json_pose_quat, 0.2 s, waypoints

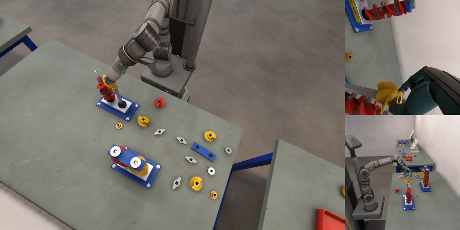R 462 -11 1017, -4 -62 -79, 100 -7 0, 13, tips 13 21 104, 13 55 105, 6 38 53. Base. Camera 707 327 1502, -41 -12 -90, -44 90 8
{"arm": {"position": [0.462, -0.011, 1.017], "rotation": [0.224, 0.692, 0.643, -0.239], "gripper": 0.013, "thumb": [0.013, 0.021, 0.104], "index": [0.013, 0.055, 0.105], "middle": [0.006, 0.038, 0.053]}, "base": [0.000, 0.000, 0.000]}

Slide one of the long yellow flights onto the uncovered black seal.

{"arm": {"position": [0.461, -0.012, 0.975], "rotation": [0.224, 0.692, 0.644, -0.238], "gripper": 0.000, "thumb": [0.014, 0.034, 0.101], "index": [0.015, 0.043, 0.102]}}
